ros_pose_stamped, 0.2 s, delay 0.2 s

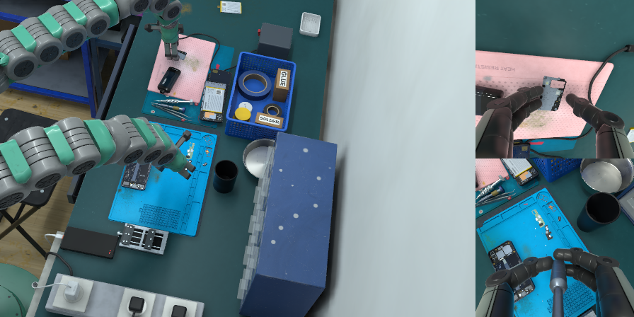R 722 55 115, 34 25 -91, 57 -82 0, 0, tips 0 -10 130, 12 6 131, -12 9 131. L 836 555 28, 19 9 -98, 36 92 15, 35, tips 0 26 146, 12 -25 146, -12 -27 147. Camera 455 -762 1531, 26 48 -84, 95 -29 13
right_pose: {position: {x: 0.7224, y: 0.0552, z: 0.1154}, orientation: {x: -0.932, y: -0.292, z: -0.206, w: 0.067}}
right_gripper: {position: 0.0002}
right_thumb: {thumb_x: 0.0000, thumb_y: -0.0095, thumb_z: 0.1296}
right_index: {index_x: 0.0115, index_y: 0.0062, index_z: 0.1310}
right_middle: {middle_x: -0.0115, middle_y: 0.0094, middle_z: 0.1310}
left_pose: {position: {x: 0.8359, y: 0.5549, z: 0.0285}, orientation: {x: 0.189, y: 0.976, z: 0.060, w: 0.085}}
left_gripper: {position: 0.0348}
left_thumb: {thumb_x: 0.0000, thumb_y: 0.0258, thumb_z: 0.1457}
left_index: {index_x: 0.0115, index_y: -0.0251, index_z: 0.1463}
left_middle: {middle_x: -0.0115, middle_y: -0.0272, middle_z: 0.1467}

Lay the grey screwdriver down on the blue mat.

right_pose: {position: {x: 0.7224, y: 0.0551, z: 0.1155}, orientation: {x: -0.932, y: -0.292, z: -0.206, w: 0.067}}
right_gripper: {position: 0.0000}
right_thumb: {thumb_x: 0.0000, thumb_y: -0.0077, thumb_z: 0.1273}
right_index: {index_x: 0.0115, index_y: 0.0041, index_z: 0.1296}
right_middle: {middle_x: -0.0115, middle_y: 0.0058, middle_z: 0.1288}
left_pose: {position: {x: 0.8350, y: 0.5544, z: 0.0345}, orientation: {x: 0.190, y: 0.976, z: 0.060, w: 0.085}}
left_gripper: {position: 0.0352}
left_thumb: {thumb_x: 0.0000, thumb_y: 0.0264, thumb_z: 0.1456}
left_index: {index_x: 0.0115, index_y: -0.0272, index_z: 0.1473}
left_middle: {middle_x: -0.0115, middle_y: -0.0255, middle_z: 0.1467}
